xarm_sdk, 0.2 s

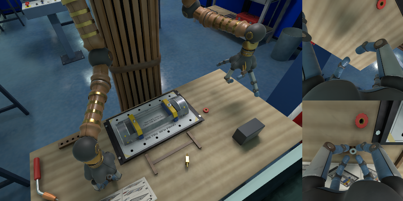R 597 -255 34, 0 0 -100, 50 87 0, 36, tips 0 -28 179, 28 0 179, 0 27 179, -28 0 179. L 299 525 153, 0 0 -100, 20 -98 0, 31, tips 0 26 162, 146 0 157, 0 -25 163, -145 0 158. Base. Camera 885 -69 813, -65 11 -75, 23 97 -6
right.set_servo_cartesian([597.3, -254.9, 33.9, -180.0, 0.0, 150.2])
right.set_gripper_position(155)
right.move_thumb(0.0, -27.9, 179.1)
right.move_index(27.7, 0.1, 179.0)
right.move_middle(0.5, 27.3, 179.2)
right.move_ring(-27.9, 0.4, 179.1)
left.set_servo_cartesian([298.5, 525.1, 153.3, 180.0, 0.2, 11.8])
left.set_gripper_position(137)
left.move_thumb(0.0, 25.6, 162.3)
left.move_index(145.9, -0.2, 157.4)
left.move_middle(-0.2, -25.5, 162.9)
left.move_ring(-145.4, -0.2, 157.7)
base.move(0.0, 0.0, 0.0)

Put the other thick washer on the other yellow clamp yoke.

right.set_servo_cartesian([596.3, -255.0, 21.3, -179.9, -0.1, 149.7])
right.set_gripper_position(154)
right.move_thumb(0.0, -28.0, 179.2)
right.move_index(27.9, 0.1, 179.0)
right.move_middle(0.5, 27.5, 179.1)
right.move_ring(-28.0, 0.4, 179.0)
left.set_servo_cartesian([298.3, 525.2, 153.4, 179.9, 0.2, 11.7])
left.set_gripper_position(138)
left.move_thumb(0.0, 25.7, 162.3)
left.move_index(145.7, -0.2, 157.6)
left.move_middle(-0.2, -25.7, 162.2)
left.move_ring(-145.5, -0.2, 157.6)
